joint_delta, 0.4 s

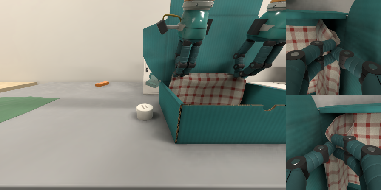R joints 116 98 -84 125 86 -71 -124, 499 -309 124, 36 -1 -93, -93 0 -36, 0, tips 0 -5 146, 12 5 147, -12 6 147. L joints 144 24 -100 89 -83 70 93, 500 -115 124, 36 1 -93, 93 -1 36, 0, tips 0 6 145, 12 -5 147, -12 -3 146. Torso joints 386. Base. Head 0 19. Camera 189 0 153, 95 0 -33, 0 -100 0

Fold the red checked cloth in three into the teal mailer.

R516493433504556486484501t500526484i500481490m500479490 L453494520501560506480501t500475485i500520489m500518490 B500500500 E501500
